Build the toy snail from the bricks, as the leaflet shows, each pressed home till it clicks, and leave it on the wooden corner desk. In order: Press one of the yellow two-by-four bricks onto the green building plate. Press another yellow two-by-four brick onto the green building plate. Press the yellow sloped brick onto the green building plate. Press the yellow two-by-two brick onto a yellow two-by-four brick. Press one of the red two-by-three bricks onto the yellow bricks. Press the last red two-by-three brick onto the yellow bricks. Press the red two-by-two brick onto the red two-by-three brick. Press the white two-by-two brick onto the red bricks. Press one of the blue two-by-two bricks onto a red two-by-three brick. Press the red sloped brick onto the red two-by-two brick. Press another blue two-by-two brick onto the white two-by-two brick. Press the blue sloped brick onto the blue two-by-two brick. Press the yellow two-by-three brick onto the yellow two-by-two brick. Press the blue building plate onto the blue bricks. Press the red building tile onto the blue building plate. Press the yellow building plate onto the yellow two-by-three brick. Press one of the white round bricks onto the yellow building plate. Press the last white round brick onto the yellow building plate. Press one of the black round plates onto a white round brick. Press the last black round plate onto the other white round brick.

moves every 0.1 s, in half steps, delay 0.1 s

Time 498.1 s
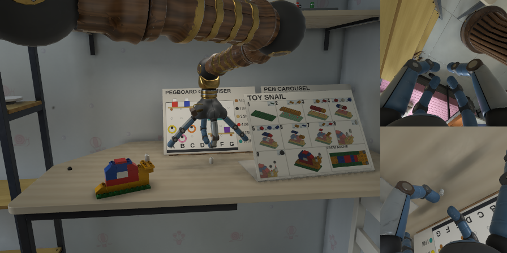C513 R515578492499600499477501597030t500475662i645500658m500525663r354500657e545485394 L300522435500600500599500483029t500525678i525500678m500475678r475500678e222476369

R508534503502504499500
R500518500
hold
R499500498
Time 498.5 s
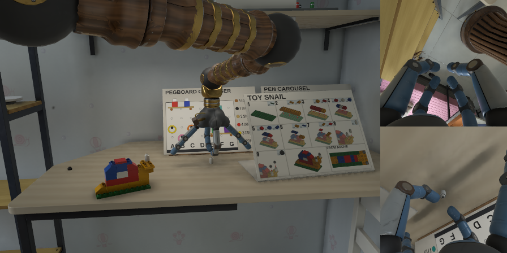C513 R518586494499600499482501598030t500475662i645500658m500525663r354500657e544491396 L300522435500600500599500483029t500525678i525500678m500475678r475500678e222475369

hold
R501500497
R500504496
R499514489
R499522489
